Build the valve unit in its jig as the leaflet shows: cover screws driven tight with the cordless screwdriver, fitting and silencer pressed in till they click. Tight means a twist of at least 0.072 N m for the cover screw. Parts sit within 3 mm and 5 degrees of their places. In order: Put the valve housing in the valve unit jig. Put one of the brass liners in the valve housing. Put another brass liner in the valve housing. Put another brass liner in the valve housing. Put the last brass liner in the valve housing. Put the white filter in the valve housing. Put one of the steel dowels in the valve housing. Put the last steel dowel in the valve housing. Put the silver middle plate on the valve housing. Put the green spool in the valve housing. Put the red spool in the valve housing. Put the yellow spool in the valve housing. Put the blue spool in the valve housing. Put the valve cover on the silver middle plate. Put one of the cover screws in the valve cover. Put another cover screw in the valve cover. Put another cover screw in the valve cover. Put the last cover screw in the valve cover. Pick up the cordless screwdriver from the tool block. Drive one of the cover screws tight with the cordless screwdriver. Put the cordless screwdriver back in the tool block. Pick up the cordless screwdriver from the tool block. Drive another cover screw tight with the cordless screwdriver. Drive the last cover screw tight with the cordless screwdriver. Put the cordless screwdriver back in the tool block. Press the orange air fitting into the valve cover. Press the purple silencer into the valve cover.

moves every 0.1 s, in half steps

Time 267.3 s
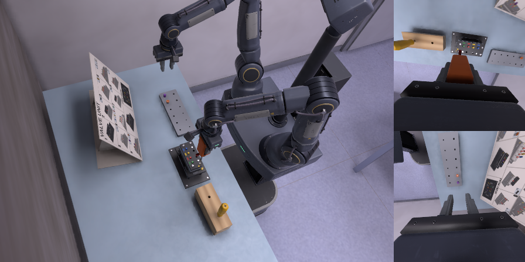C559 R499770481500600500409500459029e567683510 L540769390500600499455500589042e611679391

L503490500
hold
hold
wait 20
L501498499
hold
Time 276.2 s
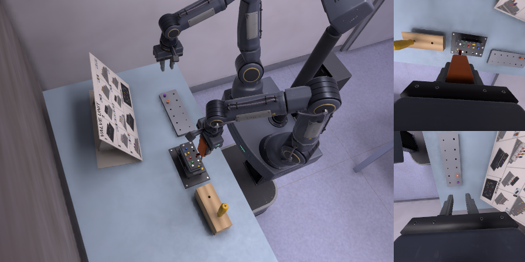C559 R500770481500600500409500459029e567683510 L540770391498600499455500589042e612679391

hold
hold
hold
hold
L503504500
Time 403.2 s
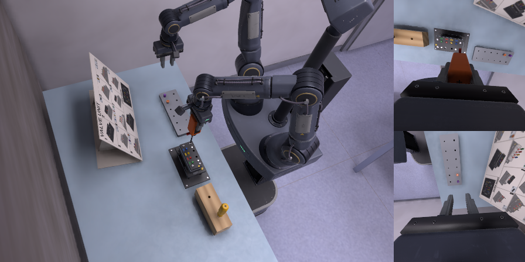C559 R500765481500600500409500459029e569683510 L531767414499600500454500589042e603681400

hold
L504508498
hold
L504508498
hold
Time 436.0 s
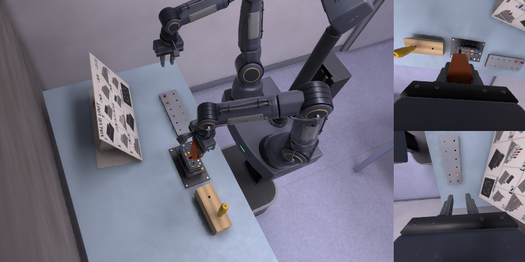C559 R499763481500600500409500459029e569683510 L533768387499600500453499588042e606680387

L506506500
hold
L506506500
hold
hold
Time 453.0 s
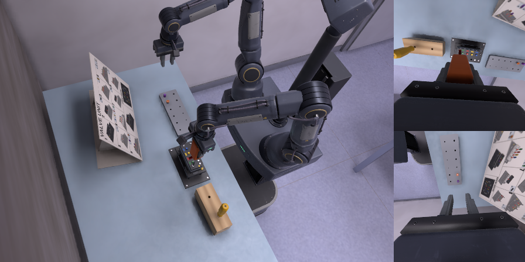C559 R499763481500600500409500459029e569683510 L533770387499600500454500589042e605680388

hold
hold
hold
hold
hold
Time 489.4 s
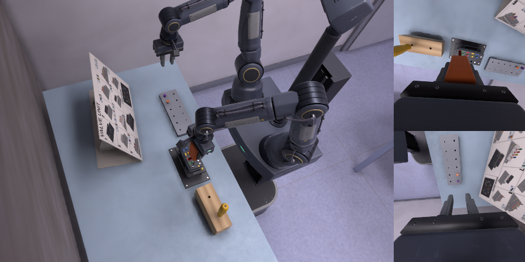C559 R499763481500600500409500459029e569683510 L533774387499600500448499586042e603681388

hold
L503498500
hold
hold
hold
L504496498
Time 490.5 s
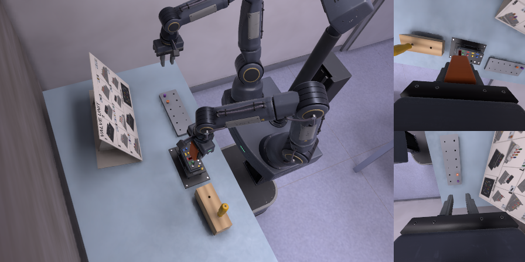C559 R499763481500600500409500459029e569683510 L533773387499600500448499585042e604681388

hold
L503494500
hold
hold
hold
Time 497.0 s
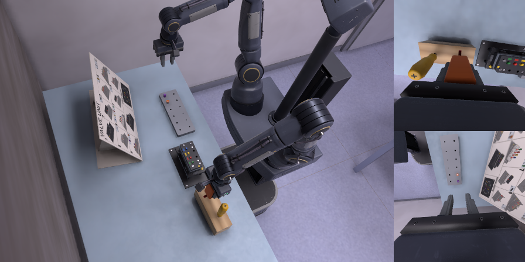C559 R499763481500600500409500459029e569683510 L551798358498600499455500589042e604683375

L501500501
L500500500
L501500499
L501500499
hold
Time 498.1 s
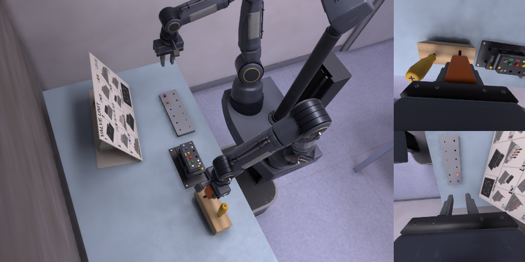C559 R499763481500600500409500459029e569683510 L551800358498600499455500589042e602683374

L503496500
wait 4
L501498501500500500516
hold
hold
hold
L503496500
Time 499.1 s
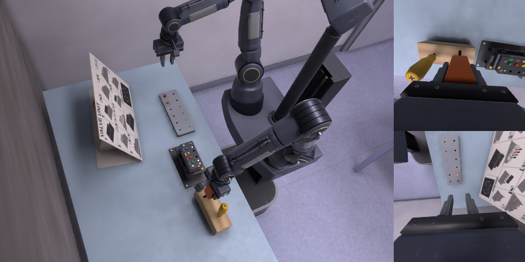C559 R499763481500600500409500459029e569683510 L551799358498600499455500589058e603683374

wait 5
L503500500
hold
L503500500
hold
hold
R503508500 L503490500
R506520500 L503476500
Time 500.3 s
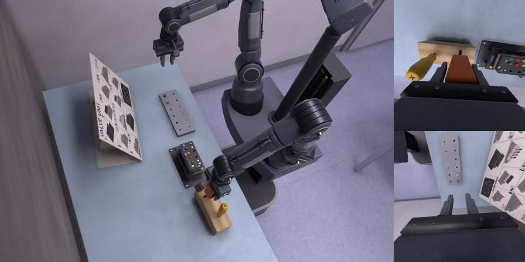C559 R499763481500600500409500459029e569683510 L551799358498600499455500589058e603683374

R507542498 L503452500
R506562497500500500503 L504432501
R507578495 L504418501501500499500
R507584495 L504412498500500497500
R508590494 L508414488500500497500
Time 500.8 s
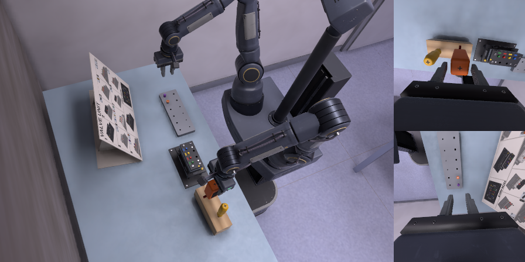C559 R501780480500600500409500459031e563684510 L552781358498600499455500589058e616680374

R508592494501500501495 L516424474
R511592494 L527448446
R511586494 L535476426
R510588495 L538486416
R508588494 L538488416
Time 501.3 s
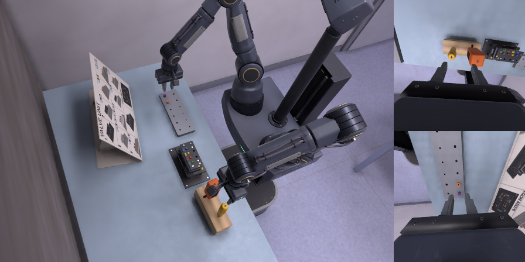C559 R502805479500600500409500459026e548690508 L558769344499600500455500589058e626680370

R506582497 L536488422
R504572498 L532488432
R503552503 L524490449
R502532504 L516492471
R503514503 L508496488
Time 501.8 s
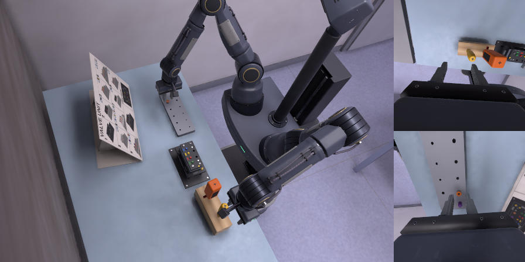C559 R503822478500600500409500459026e536697505 L565767328499600500455500589058e627681368

hold
R501498501
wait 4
L501498501
hold
hold
R501504501
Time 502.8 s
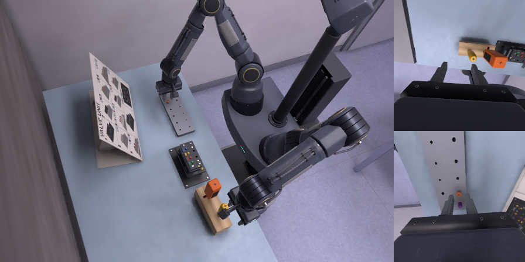C559 R503822478500600500409500459026e536697505 L565766328499600500455500589058e627681368

R501512501
R501522501
R503526500
R503522500
R501514501
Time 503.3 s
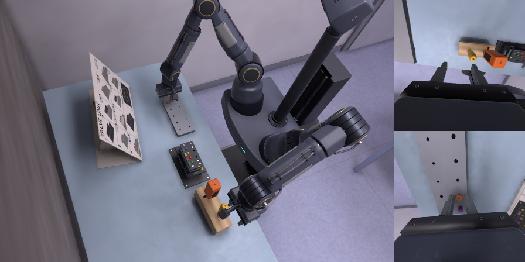C559 R503828478500600500409500459026e532700503 L565766328499600500455500589058e627681368

R500506500
hold
R503500500
hold
R503498500499500499480
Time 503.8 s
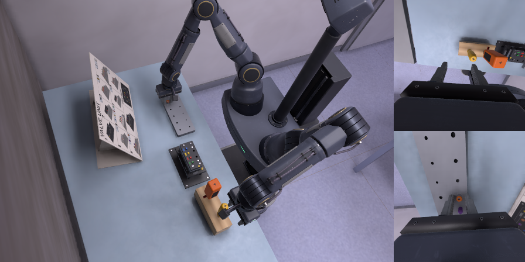C559 R503829479500600500409500459026e531701503 L565766328499600500455500589058e627681368

hold
hold
R501500501
hold
hold
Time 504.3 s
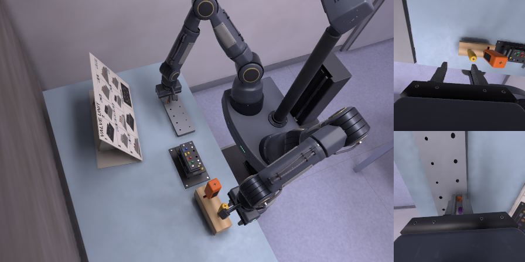C559 R503829478500600500409500459013e531701504 L565766328499600500455500589058e627681368

hold
hold
R501486501
R503470500
R508450491
R512438481
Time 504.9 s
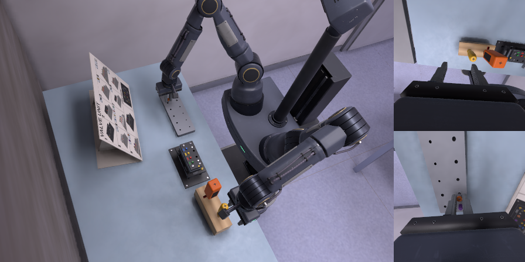C559 R504823478500600500409500459013e535698505 L565766328499600500455500589058e627681368

R514436467
R518436457
R520438454
R520438451
R521446447
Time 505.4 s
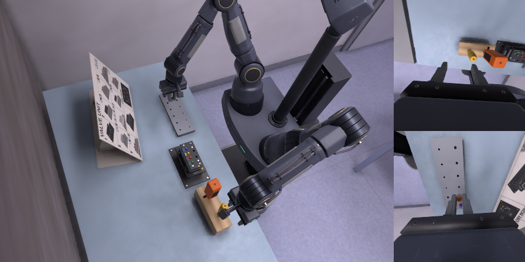C559 R508806467500600500409500459013e546690504 L565766328499600500455500589058e627681368

R524456441
R528470436
R532480432
R533492430
R533498428
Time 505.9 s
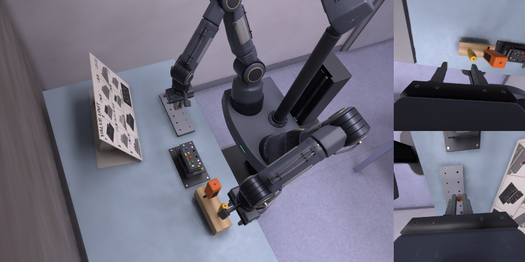C559 R515799450500600500409500459013e547688498 L565766328499600499455500589058e627681368

R532500429
R531498431
R531496431
R532496429
R533496428
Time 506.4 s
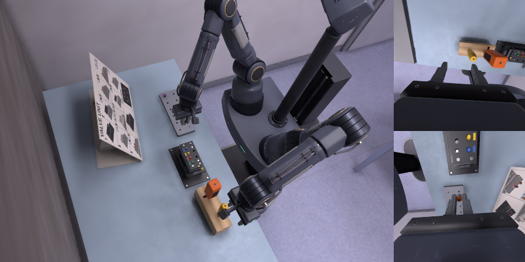C559 R523799431500600500409500459013e543689487 L565766328499600499455500589058e627681368

R533498428499500501500
R532498429
R532498426
R529498429
R531496431
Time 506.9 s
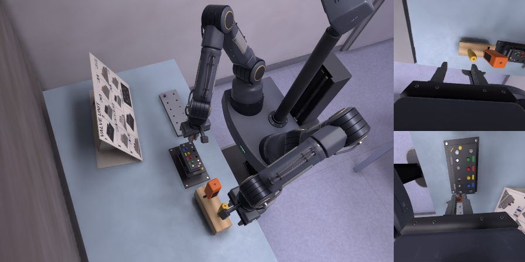C559 R531799411500600500409500459013e540692473 L565767328499600500455500589058e627681368

R532500432
R531506436
R521518459
R508526485
R501518501
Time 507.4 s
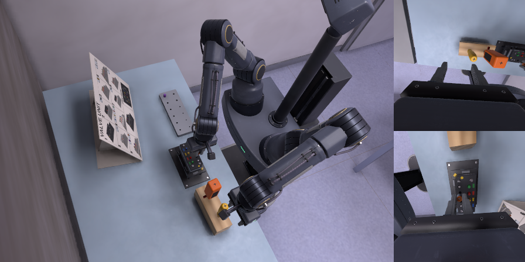C559 R537802398500600500409500459013e540695461 L566767327499600500455500589058e627681368

hold
hold
hold
R499500501
hold
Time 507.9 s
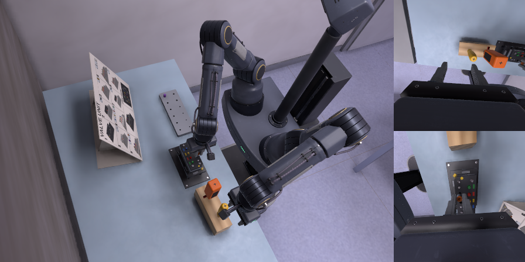C559 R537803398500600500409500459013e539696460 L565767328499600500455500589058e627681368

R499502501
hold
R500502500
R500502500
R500504500
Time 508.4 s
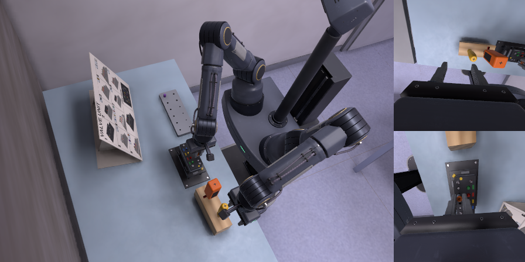C559 R537804398500600500409500459013e539696460 L565767328499600500455500589058e627681368

R500504503
R500502503
R500502503
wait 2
R501500501
hold
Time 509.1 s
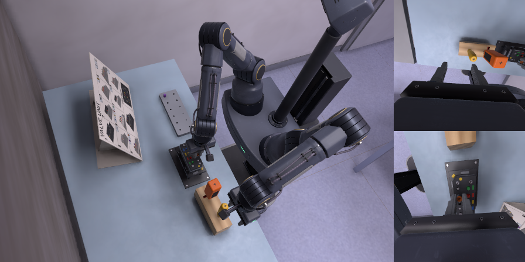C559 R536805398500600500409500459013e539697459 L565767328499600500455500589058e627681368

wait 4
R503498503
hold
R502500504
R502502504
hold
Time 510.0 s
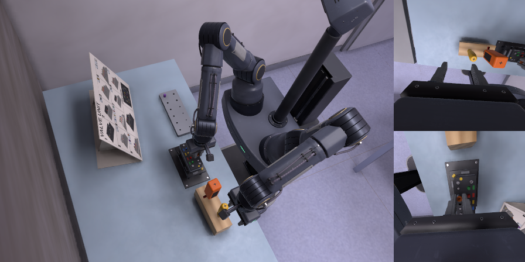C559 R537805398500600500409500459013e539697459 L565767328499600500455500589058e627681368

R501502501
R501502501
R500502503
R502502504
R502504504
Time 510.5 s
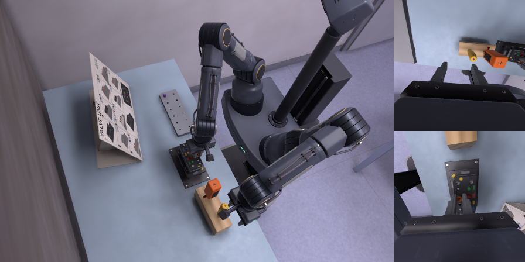C559 R537806398500600500409500459013e539697459 L565767328499600500455500589058e627681368

hold
R501502501
R501502501
R501502501
R500502503
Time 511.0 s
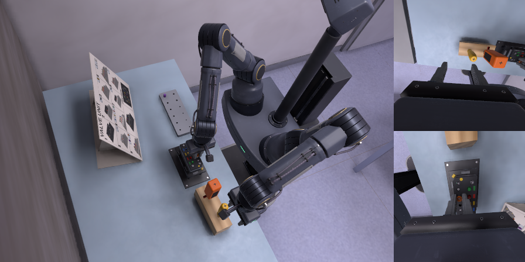C559 R537807398500600500409500459013e538697458 L565767328499600500455500589058e627681368

R500502503
R500504503
R501504501
R501504501
R501504501
hold
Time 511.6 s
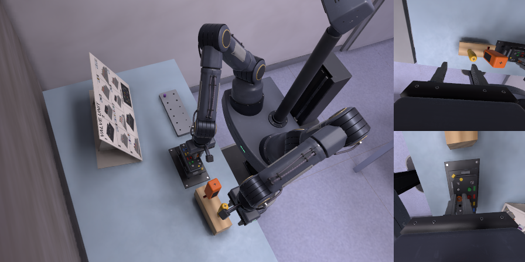C559 R537807398500600500409499459013e538697458 L565767328499600500455500589058e627680368

hold
hold
R501506501
hold
hold
hold
hold
hold
R500504503
R501502501
R501500501
hold
R501498501
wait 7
R500496503
hold
hold
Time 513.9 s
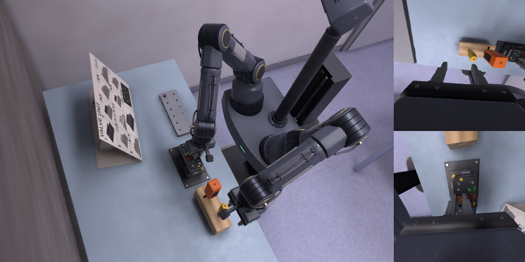C559 R536807398500600500409500459013e538697458 L565767327499600500455500589058e627681368

R501496501
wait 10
R500498503500500500515
R500498503500500500506
hold
hold
hold
R503500503
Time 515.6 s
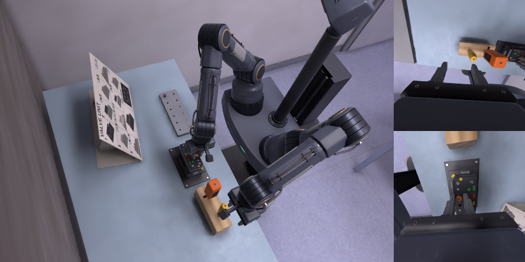C559 R536807398500600500409500459019e538697458 L565767328499600500455500589058e627681368

hold
hold
hold
R500484503
R499468507500500500504
R490464529
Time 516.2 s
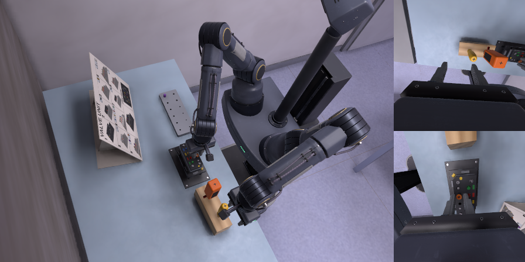C559 R536804399500600500409500459019e539696460 L565767327499600500455500589058e627681368

R480474555500500500503
R472486572 L500498503
R470496578500500500504
R469502582
R469502585500500500503
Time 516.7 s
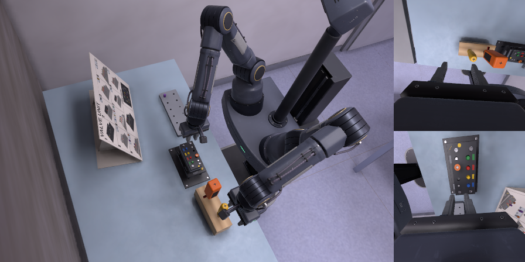C559 R529801416500600500409500459022e540692475 L565767327499600500455500589058e627681368

R469502582
R468504579
R469508582
R469510582
R468512579
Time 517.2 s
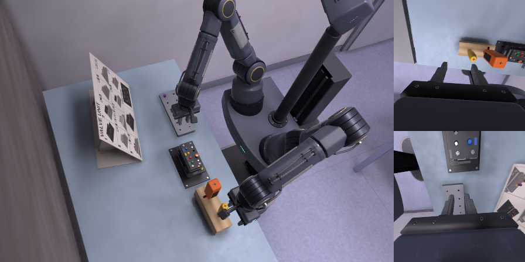C559 R520803438500600499409500459025e542690490 L565767328499600500455500589058e627681368

R468514579
R468516579
R466518580
R467518578
R469518582
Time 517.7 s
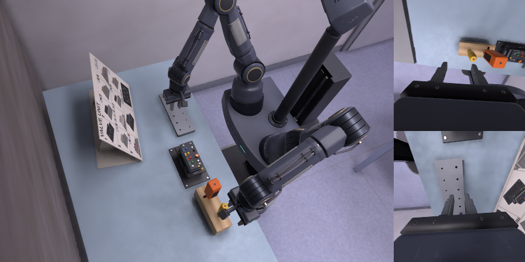C559 R511808458500600500409500459025e543690500 L565767328499600500455500589058e627681368

R470516581
R471514579
R470516578
R468520574
R472532569
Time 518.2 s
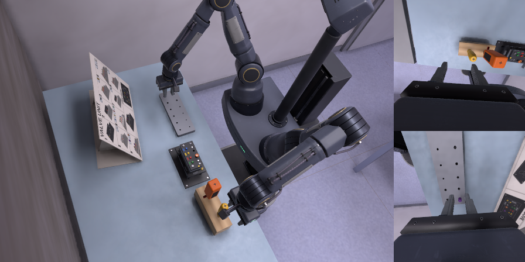C559 R502812479500600499409500459025e543693507 L565766328499600500455500589058e627681368

R477544561
R488544535
R496536513
R501520501
hold
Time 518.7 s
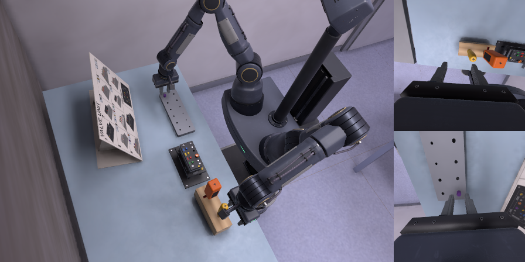C559 R499822487500600500409500459025e536698509 L565766328499600500455500589058e627681368

hold
hold
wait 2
R501504501
R503512503
R502522504
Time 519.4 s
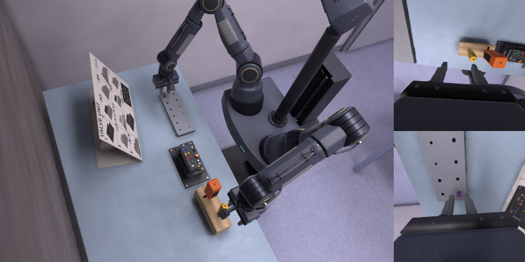C559 R499823487500600500409500459025e536699509 L565766328499600500455500589058e627681368

R500526503
R501524501
R503516500
R503506500
hold
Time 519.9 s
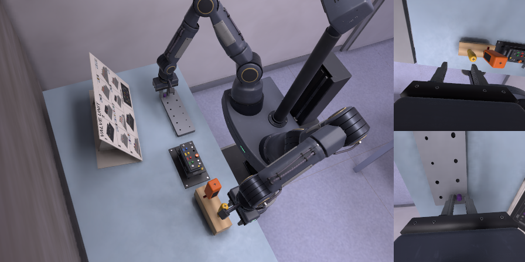C559 R499829488500600500409500459025e532702508 L565766328499600500455500589058e627681368

hold
R501498501500500500475
hold
hold
hold
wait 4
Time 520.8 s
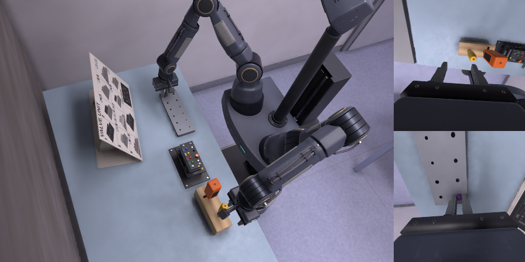C559 R499829488500600500409500459011e532702509 L565766328499600500455500589058e627681368

R503486500
R503470497
R508452488
R513440477
R519434464
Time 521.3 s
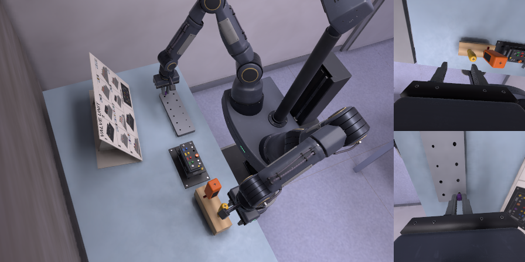C559 R500820485500600500409500459011e538696509 L565766328499600499455500589058e627681368

R520436454
R520442451
R521444447
R526450445
R528460442
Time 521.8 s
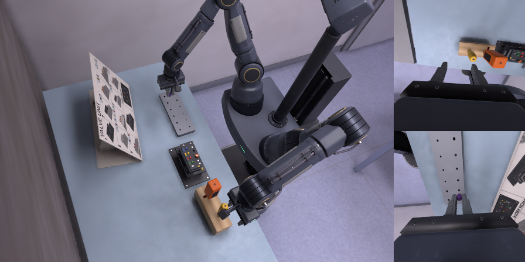C559 R506804472500600500409500459011e548689506 L565767328499600500455500589058e627681368

R528470436
R528480434
R529488429
R532494429
R533498425
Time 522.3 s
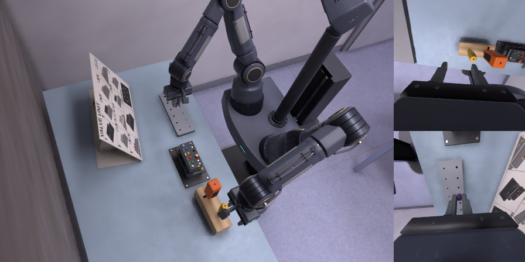C559 R513800454500600500409500459011e548688500 L565767328499600499455500589058e627681368

R532500426
R533498425e476508464
R533498428
R532498429
R532500429
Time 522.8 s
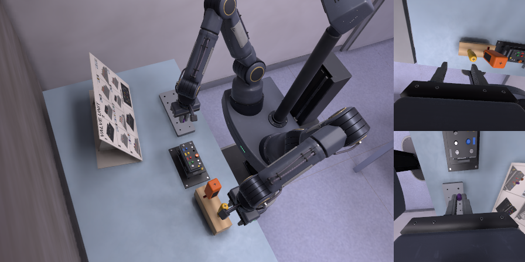C559 R521799434500600500409500459011e542690490 L565767328499600499455500589058e627681368

R532500429
R528498431
R529498429
R529500426
R530504428
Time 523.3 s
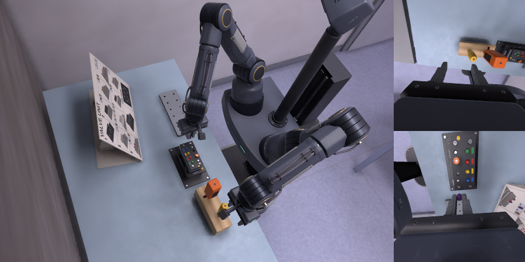C559 R529800415500600500409500459011e539692476 L565767328499600500455500589058e627681368

R529510435
R519518461
R508524485
R503516500
hold
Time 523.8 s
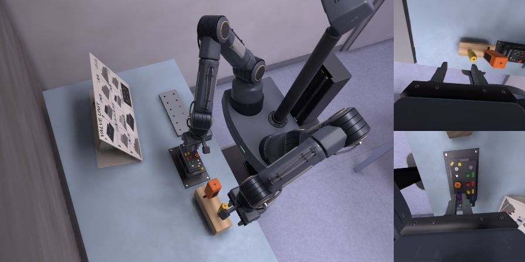C559 R533804405500600500409500459011e537695466 L565767327499600500455500589058e627681368

hold
hold
R501500501
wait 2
R500500503
hold
R500502503
R503504503
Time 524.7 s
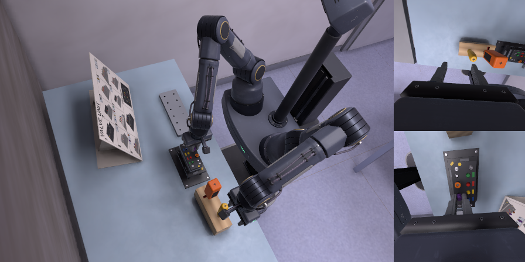C559 R533805405500600500409500459011e537696466 L565767327499600500455500589058e627681368

hold
R501502501
R501502501
R501504501
hold
